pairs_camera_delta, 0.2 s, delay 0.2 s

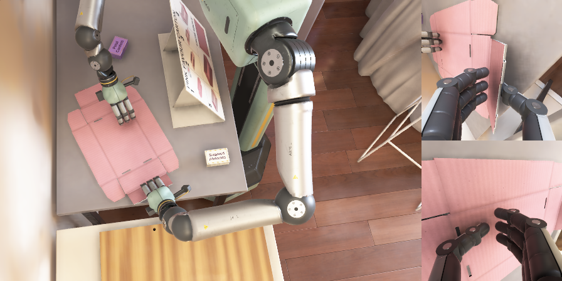R -307 -84 1382, 19 74 64, 49 49 -72, 8, tips 0 -12 143, 23 13 146, 0 13 146, -23 13 146. L -191 160 1274, -41 -27 87, 32 85 41, 10, tips 0 15 145, 23 -13 146, 0 -13 146, -23 -13 146. Base. Camera 1285, 8 -39 -92

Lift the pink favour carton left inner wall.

R: position x=-2 y=+2 z=+11 rotation rx=+0.4 ry=+0.0 rz=+0.2 grip=+29 thumb thumb_x=+0 thumb_y=-28 thumb_z=+6 index index_x=+0 index_y=+0 index_z=+0 middle middle_x=+0 middle_y=+0 middle_z=+0 ring ring_x=+0 ring_y=+0 ring_z=+0 | L: position x=-1 y=+0 z=+1 rotation rx=+1.3 ry=-0.9 rz=+0.5 grip=-10 thumb thumb_x=+0 thumb_y=-30 thumb_z=-17 index index_x=+0 index_y=+18 index_z=-7 middle middle_x=+0 middle_y=+18 middle_z=-7 ring ring_x=+0 ring_y=+18 ring_z=-7
